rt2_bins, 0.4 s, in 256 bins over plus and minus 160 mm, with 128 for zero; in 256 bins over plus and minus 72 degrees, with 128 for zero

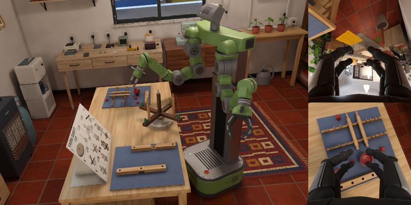R 514 -368 143, 32 -41 -86, -65 -75 12, 30, tips 18 -23 146, 18 23 147, -18 23 147, -18 -23 147. L 356 672 242, 54 47 -70, -66 76 0, 37, tips 19 27 146, 18 -26 146, -18 -26 146, -18 26 147. Base. Camera 1082 1454 1032, -32 -81 -50, -91 41 -7

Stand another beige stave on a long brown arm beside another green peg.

0 184 83 104 148 152 151 195 128 128 128 128 128 128 128 128 128 128 128 128 128 128 128 128 128 128 181 128 128 128 128 128 128 128 128 128 128 128 128 128 128 128
